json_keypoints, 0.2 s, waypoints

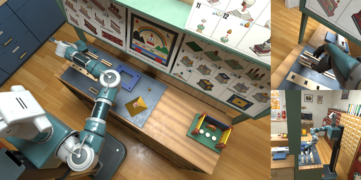R 497 333 127, -1 22 -98, 100 4 0, 27, tips 15 26 124, 23 68 125, 7 67 125, -10 40 66, -21 39 59. Base. Camera 183 -367 1027, 30 26 -92, 57 -82 -5
{"arm": {"points": [498.5, 306.9, 244.0, 473.8, 331.8, 127.0, 520.3, 333.6, 126.8], "thumb": [15.4, 26.0, 124.3], "index": [23.4, 67.7, 125.0], "middle": [6.8, 67.4, 125.4], "ring": [-9.7, 39.9, 65.9], "little": [-20.9, 39.0, 59.4]}, "base": [0.0, 0.0, 0.000]}

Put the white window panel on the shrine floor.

{"arm": {"points": [498.3, 306.3, 242.8, 473.6, 331.4, 125.7, 520.0, 333.2, 125.5], "thumb": [14.8, 25.2, 124.7], "index": [23.3, 67.5, 124.9], "ring": [-9.7, 39.8, 65.8], "little": [-20.7, 39.1, 59.5]}}
